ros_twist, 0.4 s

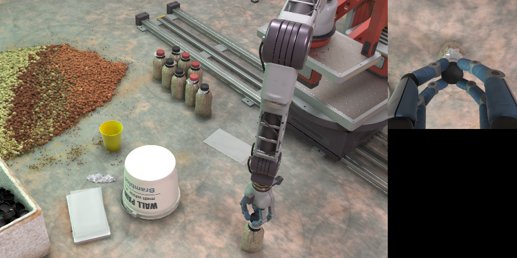R 687 221 155, 0 0 -100, 0 100 0, 12, tips 20 -12 145, 18 16 145, -18 13 145, -18 -15 145. Base. Camera 1519 858 1413, -49 -57 -66, -77 64 3

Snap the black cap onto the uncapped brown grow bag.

twist: {linear: {x: -0.001, y: -0.001, z: -0.014}, angular: {x: 0.00, y: 0.00, z: 0.00}}
gripper: {position: 0.000}
thumb: {thumb_x: 0.000, thumb_y: 0.000, thumb_z: 0.000}
index: {index_x: 0.000, index_y: 0.000, index_z: 0.000}
middle: {middle_x: 0.000, middle_y: 0.000, middle_z: 0.000}
ring: {ring_x: 0.000, ring_y: 0.000, ring_z: 0.000}
cmd_vel: {linear: {x: 0.000, y: 0.000}, angular: {z: 0.000}}
